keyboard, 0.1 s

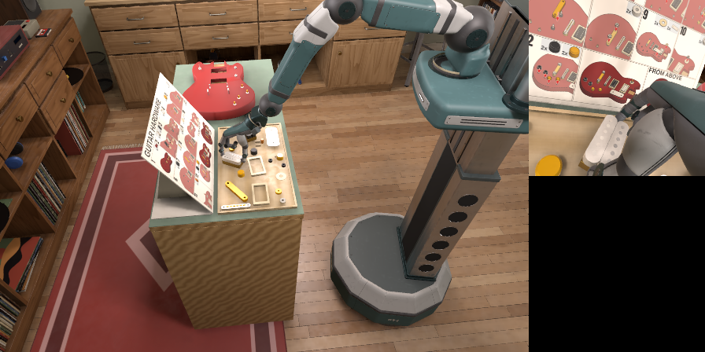R -130 830 901, -13 95 -28, -92 0 40, 45, tips 15 5 124, 15 87 125, 6 44 71. Base. Camera 1728, -2 72 69, 100 2 0

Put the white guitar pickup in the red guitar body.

> i2 q3 l1 x15
